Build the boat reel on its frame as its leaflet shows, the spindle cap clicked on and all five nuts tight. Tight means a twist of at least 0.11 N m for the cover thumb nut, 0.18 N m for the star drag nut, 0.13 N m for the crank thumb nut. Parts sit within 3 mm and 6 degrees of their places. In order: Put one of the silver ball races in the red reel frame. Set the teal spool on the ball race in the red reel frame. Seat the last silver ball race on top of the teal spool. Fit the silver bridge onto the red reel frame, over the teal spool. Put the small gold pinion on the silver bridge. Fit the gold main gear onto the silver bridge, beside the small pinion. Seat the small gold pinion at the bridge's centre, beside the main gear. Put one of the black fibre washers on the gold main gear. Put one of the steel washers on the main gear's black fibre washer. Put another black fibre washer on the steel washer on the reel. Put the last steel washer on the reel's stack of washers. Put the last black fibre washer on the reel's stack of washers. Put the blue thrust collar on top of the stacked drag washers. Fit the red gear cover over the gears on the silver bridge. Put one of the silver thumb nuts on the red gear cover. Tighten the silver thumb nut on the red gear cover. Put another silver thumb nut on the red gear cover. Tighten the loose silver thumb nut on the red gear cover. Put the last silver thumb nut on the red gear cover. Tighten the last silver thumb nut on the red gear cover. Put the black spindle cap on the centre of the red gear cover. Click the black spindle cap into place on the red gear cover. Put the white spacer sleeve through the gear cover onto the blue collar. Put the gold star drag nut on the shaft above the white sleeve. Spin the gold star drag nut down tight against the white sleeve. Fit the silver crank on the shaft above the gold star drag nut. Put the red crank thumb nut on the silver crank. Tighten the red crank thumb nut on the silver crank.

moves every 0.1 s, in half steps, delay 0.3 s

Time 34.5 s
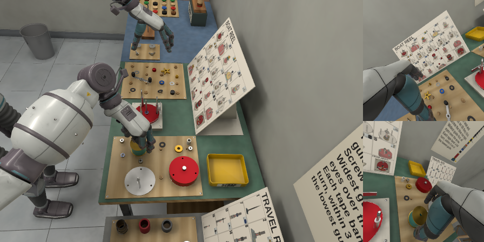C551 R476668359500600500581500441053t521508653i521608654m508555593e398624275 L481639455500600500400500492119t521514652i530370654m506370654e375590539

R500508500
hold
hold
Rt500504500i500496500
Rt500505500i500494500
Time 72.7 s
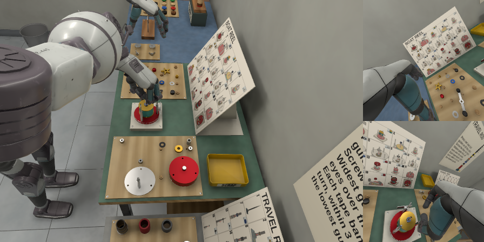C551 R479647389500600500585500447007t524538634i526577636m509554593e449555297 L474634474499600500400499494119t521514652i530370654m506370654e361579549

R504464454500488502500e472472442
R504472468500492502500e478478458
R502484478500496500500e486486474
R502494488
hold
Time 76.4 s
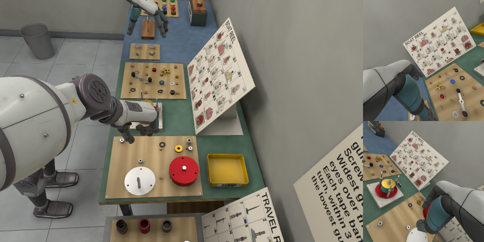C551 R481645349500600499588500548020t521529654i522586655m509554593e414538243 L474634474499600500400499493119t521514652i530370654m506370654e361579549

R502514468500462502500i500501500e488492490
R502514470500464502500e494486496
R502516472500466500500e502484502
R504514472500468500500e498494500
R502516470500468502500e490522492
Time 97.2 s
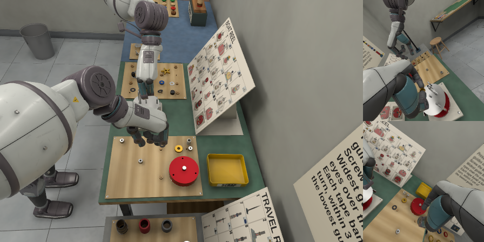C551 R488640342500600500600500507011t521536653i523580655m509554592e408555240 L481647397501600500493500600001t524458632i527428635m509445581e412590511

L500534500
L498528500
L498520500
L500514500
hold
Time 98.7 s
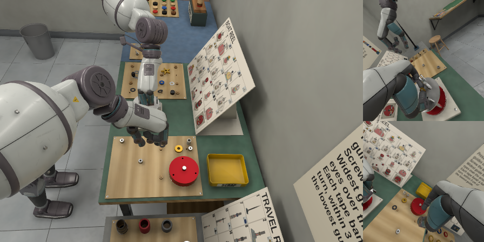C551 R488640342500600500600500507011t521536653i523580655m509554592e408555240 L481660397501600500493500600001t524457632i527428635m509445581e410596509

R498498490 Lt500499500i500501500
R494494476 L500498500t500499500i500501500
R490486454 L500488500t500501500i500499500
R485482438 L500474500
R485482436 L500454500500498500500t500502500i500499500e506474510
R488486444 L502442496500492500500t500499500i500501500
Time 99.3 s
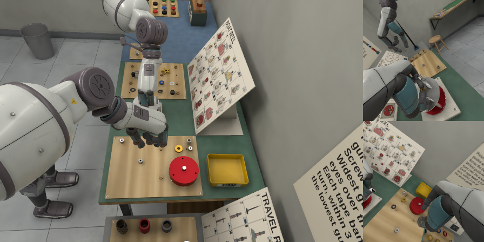C551 R488640339500600500600500507011t521536653i523580655m509554592e406555239 L481660397500600500493500600001t524458633i527427635m509445581e410596509

R492490462 L516450482500482500500t500503500i499497500
R496496478 L530474466500472502500t500506500i499493500m500500503
R500498490 L546490448500466502500t500510501i499489500m500501507
L556496442500464500500t500509502i499490500m500501509
L551508440500464500500t500505500m500500507
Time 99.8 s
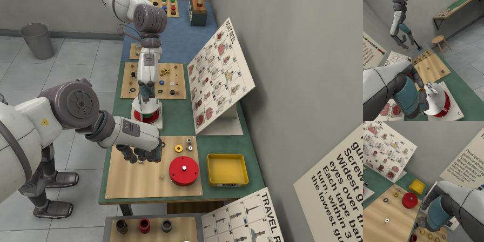C551 R484635325500600500600500507011t521536653i523580655m509554592e394551230 L482649396501600500486500599003t524459633i527426635m509445581e411591510

L548516442500464498500m500500505
L544532448500464498500
L542548452500464498500m500500502e514528448
L540558456500462496500e510534446
L540558456500462496500e506538442
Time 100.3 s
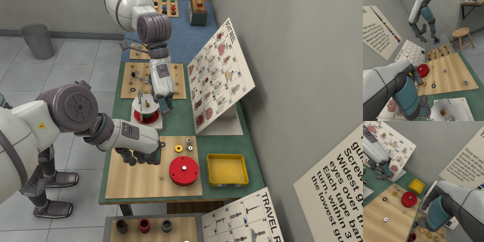C551 R484635324500600500600500507011t521536653i523580655m509554592e393551230 L495649381499600500456500590019t524469633i525414635m509446591e419594497

L538558456500464498500e503540436
L536558456500466498500e503540434
L534552462502468496500
L528544470502474496500
L520528478500482496500
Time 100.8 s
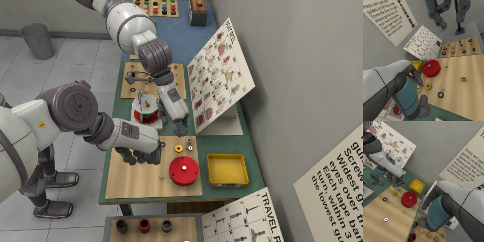C551 R484635324500600500600500507011t521536653i523580655m509554592e393551230 L505663369498600499429499570019t524469633i525414635m509446593e422602482

L510518488500488498500
L504510496
hold
hold
hold
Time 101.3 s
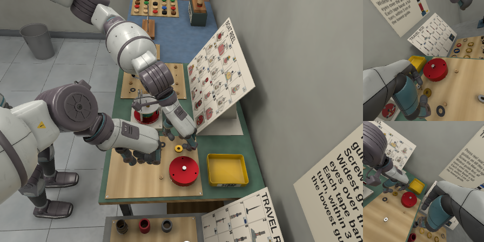C551 R484635324500600500600500507011t521536653i523580655m509554592e393551230 L512673362499600499416500554019t524469633i525414635m509446593e423609469

L502512498
L506522496
L506532496502500498500
L508532496
L504528498
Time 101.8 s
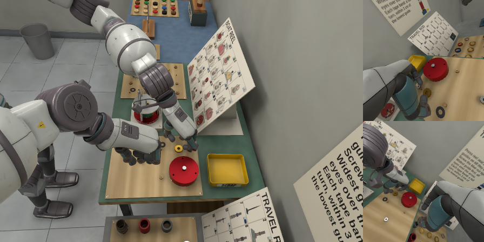C551 R484635324500600500600500507011t521536653i523580655m509554592e393551230 L512675361500600500415500553019t524469633i525414635m509446593e423609468

R500500500 L500518498
L498510500
hold
hold
Lt500499500i500502500
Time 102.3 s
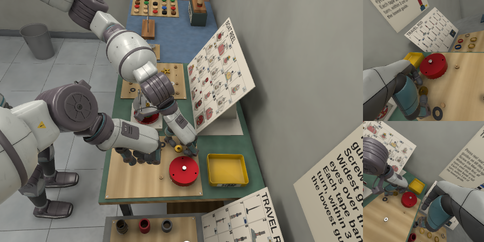C551 R484635324500600500600500507011t521536653i523580655m509554592e393551230 L514681360500600500415500553019t524469633i525414635m509446593e422612465

Lt500495500i500505500
hold
Li500505500
Lt500500501i500504500
Lt500502500i500501500
Lt500499499i500502499m500500497
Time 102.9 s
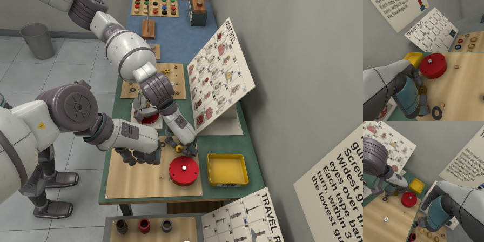C551 R484635324500600500600500507011t521536653i523580655m509554592e393551230 L514681360501600500415500553013t524465633i526418635m509446593e421612465

Lt501496498i501504498m500501496
hold
Lt501494499i501506499m500500496
Lm500500496
Lm500500496
Lt501494498i501506498m500500496
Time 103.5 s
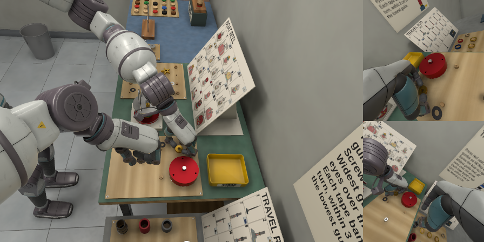C551 R484635324500600500600500507011t521536653i523580655m509554592e393551230 L514681361501600500415500553012t524465633i526420634m509447589e421612465

L502500500m500500496
L502492500m500500496
L500482500
L498472500t500494498m500499497
L496468504e506484516
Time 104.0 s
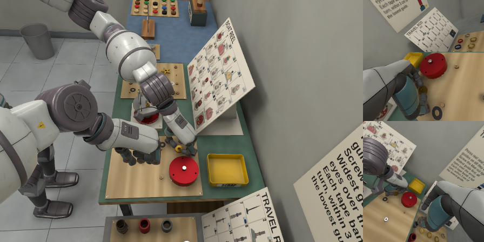C551 R484635324500600500600500507011t521536653i523580655m509554592e393551230 L514681361501600500415500553011t524465633i526420635m509446583e422612465

L486462512500504500500
L476456524500508500500m500499499
L462442538500512502500
L450430548500514502500
L444422554500516502500e487464588
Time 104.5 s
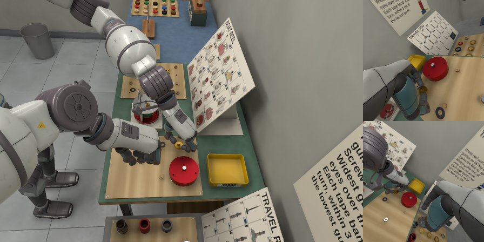C551 R484635324500600500600500507011t521536653i523580655m509554592e393551230 L512674362501600501416500554011t524465633i526421635m509445579e422609469

L440424557500518502500e485460588
L440422557500518502500e481458584
L440422555500516504500e479458578
L442422554500516504500e479456576
L440426557500518504500
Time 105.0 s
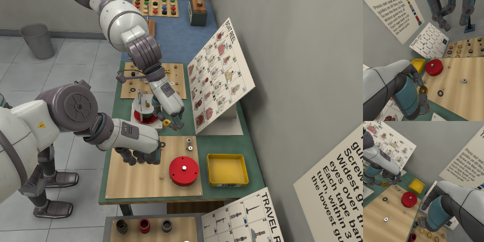C551 R484635324500600500600500507011t521536653i523580655m509554592e393551230 L500656374502600501423501564012t524465633i526421635m509445579e419602489

L437448563500518502500
L435474565500516502500
L444504552500514504500
L462518536500510504500
L480526516500506504500
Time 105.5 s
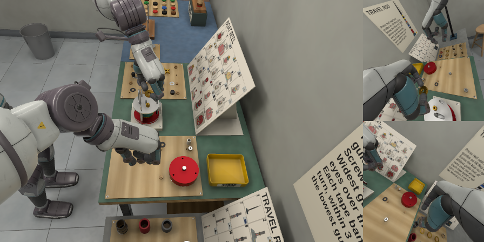C551 R484635324500600500600500507011t521536653i523580655m509554592e393551230 L484637389502600500434501575012t524465633i526421635m509445579e412592510

L494522504500504502500
L500514500
hold
hold
hold
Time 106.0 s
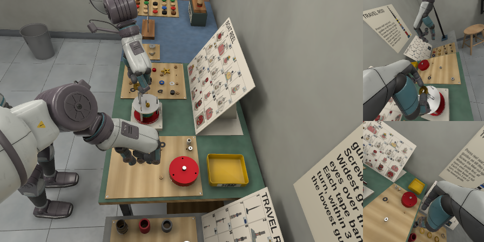C551 R484635324500600500600500507011t521536653i523580655m509554592e393551230 L474641397501600500441500580012t524465633i526421635m509445579e404591518

L502506500
L502514500
L502518500
L500516500
L500510500
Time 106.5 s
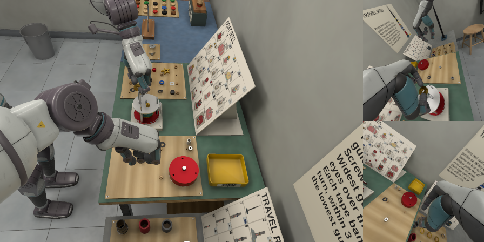C551 R484635324500600500600500507011t521536653i523580655m509554592e393551230 L475642397501600500441500581012t524465633i526421635m509445579e404592518

L500506498
hold
L498502500
L498502502
L498502504
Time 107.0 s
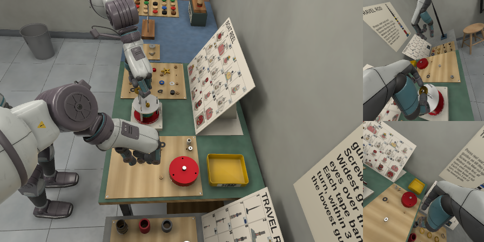C551 R484635324500600500600500507011t521536653i523580655m509554592e393551230 L475645397500600500441500581012t524465633i526421635m509445579e403593518

L500500504
L502500502
L504500500
L504502498
hold
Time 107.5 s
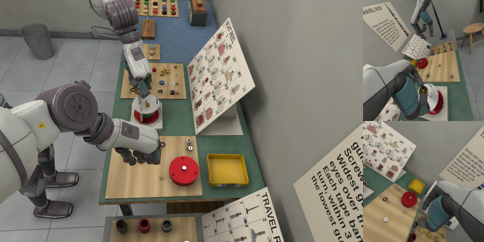C551 R484635324500600500600500507011t521536653i523580655m509554592e393551230 L475646397501600500441500581012t524465633i526421635m509445579e403593518

L500502496
L498502498
L496502500
L496500502
L498500502
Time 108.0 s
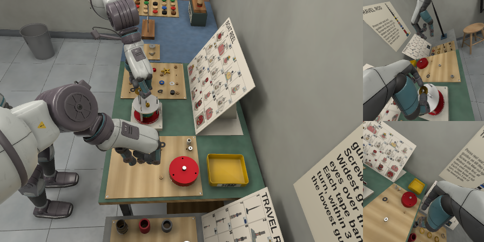C551 R484635324500600500600500507011t521536653i523580655m509554592e393551230 L475646397500600500441500581012t524465633i526421635m509445579e403594518

L500502504
L502502504
L504502502
L504502500
L500506498
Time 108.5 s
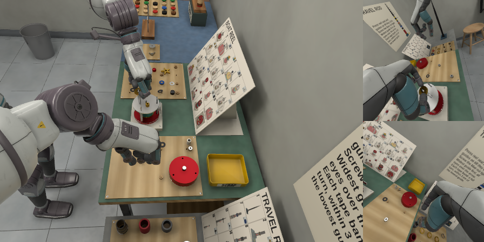C551 R484635324500600500600500507011t521536653i523580655m509554592e393551230 L475647397501600500441500581012t524465633i526421635m509445579e403594518

L498508498
L498512498
L500518500t502494497e500502500
L500528500e498504498
L500534500
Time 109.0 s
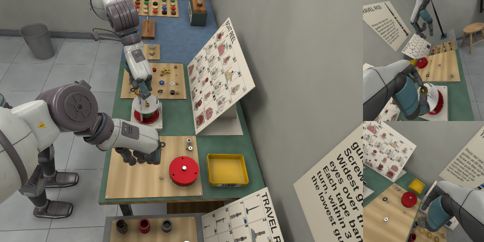C551 R484635324500600500600500507011t521536653i523580655m509554592e393551230 L475648397500600500441500581011t524465633i526421635m509445579e403594518

L498536500
L498536500
L500526500
L500516500
L500508500
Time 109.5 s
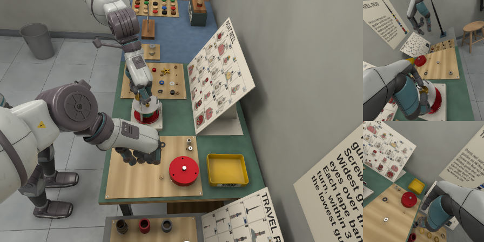C551 R484635324500600500600500507011t521536653i523580655m509554592e393551230 L475655397500600500441500581011t525464633i526421635m509445579e402596517

hold
hold
hold
Lt500497499i500503499
Lt499500500i500501500
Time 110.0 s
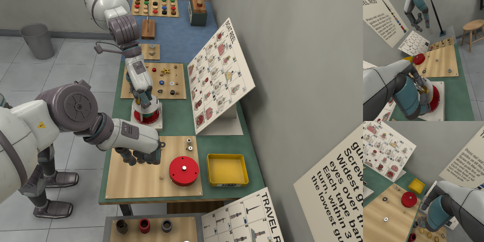C551 R484635324500600500600500507011t521536653i523580655m509554592e393551230 L475659397500600500441500581011t525464633i526421635m509445579e401598516

Lt500501500i500499500
hold
Lt500502500i500498500
Lt500502500i500496500m500501506
Lt499502500i499497500m500500507
Lm500500507
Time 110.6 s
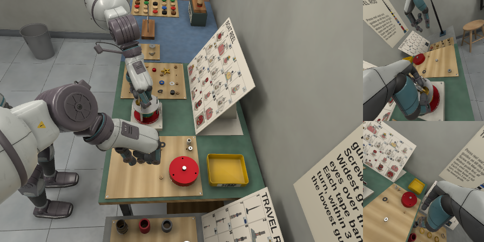C551 R484635324500600500600500507011t521536653i523580655m509554592e393551230 L475659397500600500441500581013t525465633i526420635m509445579e401598516

L500494500m500500508
L500482500
L500462500m500501506
L500442500m500500503
L502436500
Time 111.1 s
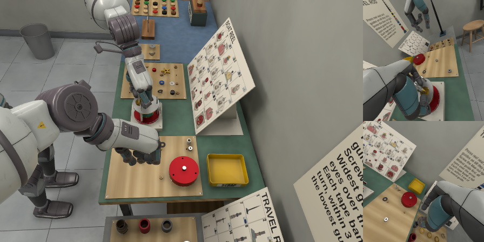C551 R484635324500600500600500507011t521536653i523580655m509554592e393551230 L475658397500600500441500581016t524467633i526417635m509445589e401598516

L502440498500504502500
L506460498500514502500t500497500i501504500
L514480496500526500500t500498500i500502499
L518498496500534502500t500492498i501508497m500500497
L518502494500538502500t500499500i500502500m499500500
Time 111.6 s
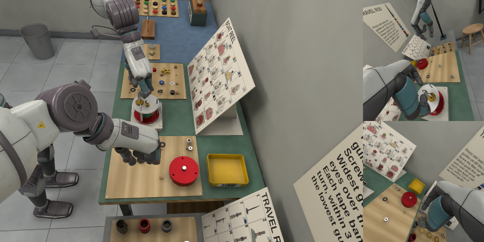C551 R484635324500600500600500507011t521536653i523580655m509554592e393551230 L475644397500600500443500582016t524467633i526417635m509446593e403593518

L516504494500538500500t500499500i500502500e526486482
L512510496500538500500t501493498i501507498m500500498e524492482
L510514498500538500500t500500501i500499501m500500501e522498478
L508518496500538502500
L510514496500538500500m500500502
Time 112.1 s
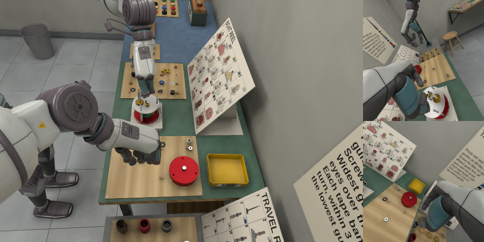C551 R484635324500600500600500507011t521536653i523580655m509554592e393551230 L479644396501600500472500596009t524463633i526422634m508446592e409589515

L510516496500538500500
L510516496500538502500
L510516496500536502500
L508514498500532500500
L504510498502524500500
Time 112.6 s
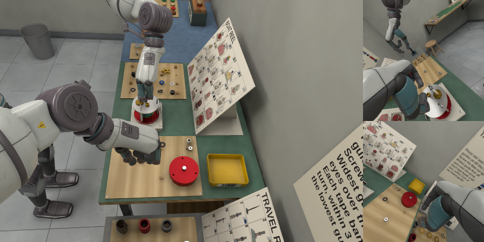C551 R484635324500600500600500507011t521536653i523580655m509554592e393551230 L481647395501600500503500600009t524463633i526421635m508446593e414590508

L504506500502514500500
hold
L500502500500502500500
hold
hold
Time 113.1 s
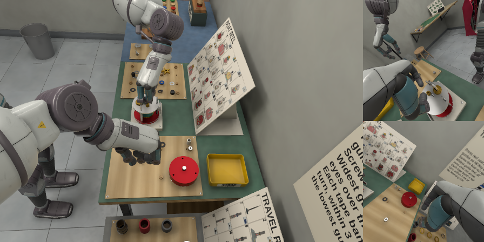C551 R484635324500600500600500507011t521536653i523580655m509554592e393551230 L483650394500600500529500596009t524463633i526421635m508446593e419591500

L498508500
L498518498
L496530494e500506494
L496534492
L496532494
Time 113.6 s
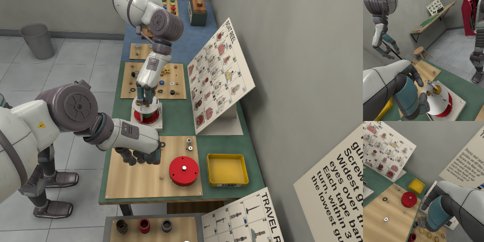C551 R484635324500600500600500507011t521536653i523580655m509554592e393551230 L483652394500600500529500596009t524463633i526421635m508446593e419591500

L496530498
L500520500
L500514500
hold
hold
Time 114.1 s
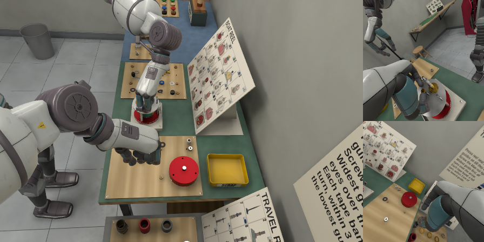C551 R484635324500600500600500507011t521536653i523580655m509554592e393551230 L482660393500600500529500596009t524463633i526421635m508446593e418594498

hold
L500500500t500494500i500504500
Lt500493500i500505500
Lt500498500
Li500505500
Li501505500
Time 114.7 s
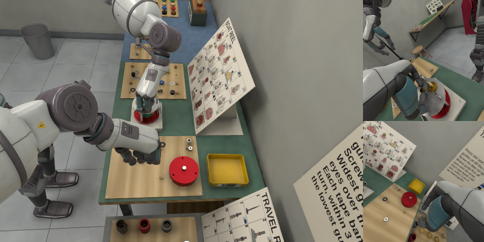C551 R484635324500600500600500507011t521536653i523580655m509554592e393551230 L482661393500600500529500596008t524462634i526422635m508446593e418595498

Li501505500
Lt500499499i500501499
Lt501496498i500501498m500500498
Lm500501496
Lt501495499i500503499
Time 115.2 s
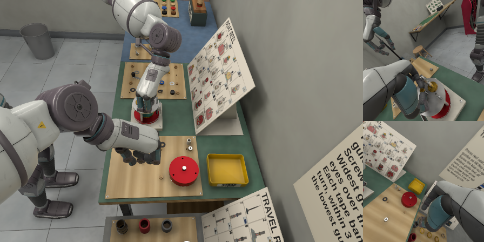C551 R484635324500600500600500507011t521536653i523580655m509554592e393551230 L482661393500600500529500596003t524461634i527429636m508446593e418595498

Lt501497499i500502500m500500496
L500494500m500500496
L500486500
L500478498m500499498
L500472498
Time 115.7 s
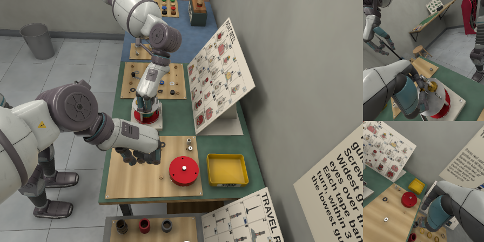C551 R484635324500600500600500507011t521536653i523580655m509554592e393551230 L482661393500600500529500596001t524459633i527429635m508446589e418595498

L500470500
L500470502
L498472502500494500500
L498472504500486502500
L498474508500478502500e490484528
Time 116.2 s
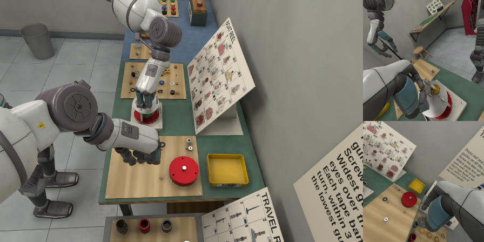C551 R484635324500600500600500507011t521536653i523580655m509554592e393551230 L482655393500600500529500596002t524459633i527429636m508445585e419593499

L498474510500470500500
L496476512500466500500
L494478514500466500500
L496486512500472500500
L498496506500482500500i501503499
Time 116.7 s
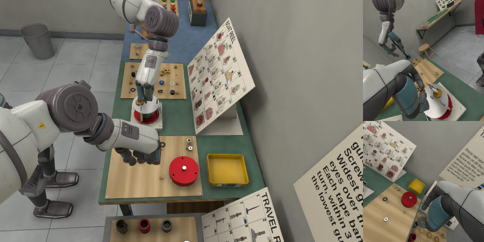C551 R484635324500600500600500507011t521536653i523580655m509554592e393551230 L482648394500600500514500599002t524459633i527429636m508445585e417589505

L498504502500492500500t500497499i501504498m500500499
Lt500498500i501503499
L500500500
hold
Lm500500501
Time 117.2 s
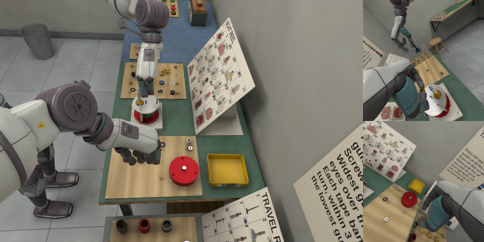C551 R484635324500600500600500507011t521536653i523580655m509554592e393551230 L481645397499600500493499600002t524459633i527429636m508445585e413588510

L500504500
L500510500
L498518500
L498526502
L500532502
